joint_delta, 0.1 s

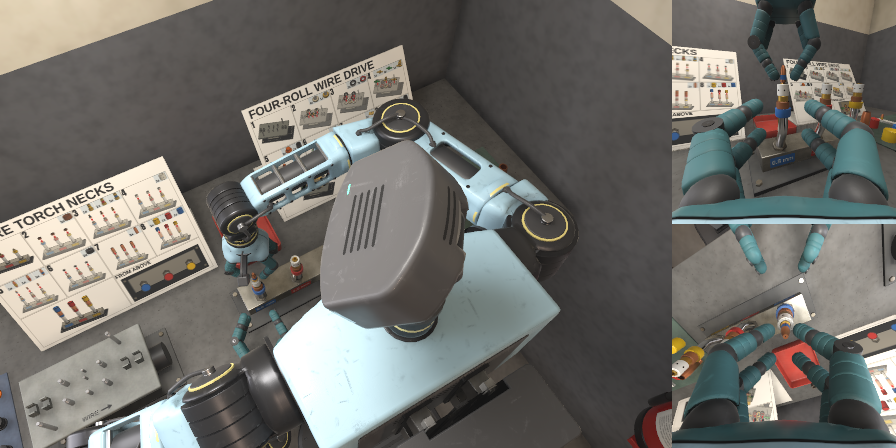R joints 87 -4 -96 85 -93 84 -156, 372 116 178, 0 0 -100, 41 91 0, 18, tips 18 -17 131, 19 17 131, -19 17 131, -19 -17 131. L joints 29 55 -121 111 -101 -92 -140, 290 151 120, 90 -38 22, -39 -92 0, 42, tips 19 29 131, 19 -30 132, -19 -29 131, -19 29 131. Torso joints 783. Base. Camera -88 165 1079, 45 -23 -86, -49 -87 -2

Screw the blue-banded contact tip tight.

R500500500500500500500494t500506500i500495500m500495500r500505500 L500500500500500500500499t500500500i500500500m500500500r500500500 B500500500
